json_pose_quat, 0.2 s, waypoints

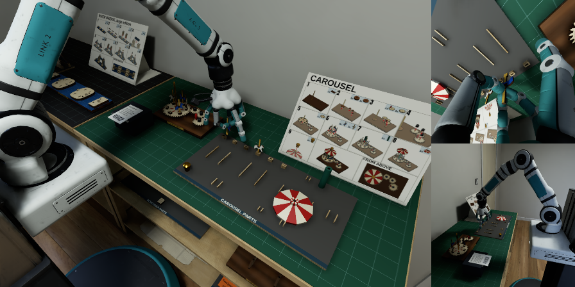R 579 -177 111, 5 -17 -98, 99 -14 7, 3, tips 0 -9 132, 89 -29 145, 6 7 133, -7 7 133, -89 -29 145. Base. Camera -31 -570 644, 61 45 -65, 60 -80 1
{"arm": {"position": [0.579, -0.177, 0.111], "rotation": [0.079, 0.753, 0.652, -0.036], "gripper": 0.003, "thumb": [0.000, -0.009, 0.132], "index": [0.089, -0.029, 0.145], "middle": [0.006, 0.007, 0.133], "ring": [-0.007, 0.007, 0.133], "little": [-0.089, -0.029, 0.145]}, "base": [0.000, 0.000, 0.000]}

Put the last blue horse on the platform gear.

{"arm": {"position": [0.530, -0.080, 0.118], "rotation": [0.073, 0.820, 0.566, -0.042], "gripper": 0.000, "thumb": [0.000, -0.001, 0.126], "index": [0.089, -0.028, 0.145], "middle": [0.000, 0.000, 0.126], "ring": [-0.001, 0.001, 0.127]}}
